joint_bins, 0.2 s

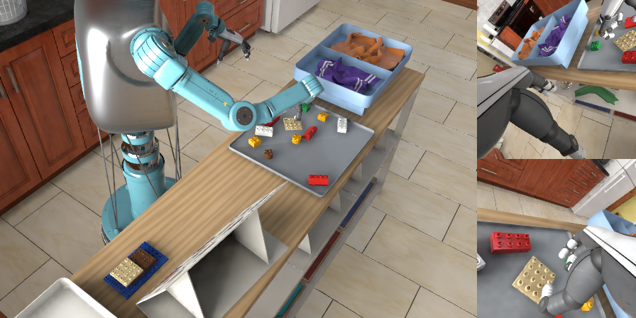R joints 51 23 -32 64 69 -78 -61, 565 -181 834, 0 -1 -100, 25 97 -1, 33, tips 15 13 109, 15 81 111, 6 43 74. L joints 23 -6 -35 131 -19 -115 24, 405 65 950, 0 0 -100, -100 0 0, 96, tips 15 12 123, 21 -106 124, 4 -106 125. Torso joints 310. Base. Camera -106 -1355 1915, 26 66 -71, 94 -33 3

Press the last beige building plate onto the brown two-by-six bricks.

127 128 128 127 128 129 127 90 128 128 128 128 128 128 128 128 128 128 128 128 128 128 128 128 255 128 128 128 128 128 128 128 128 128 128 128 128 128
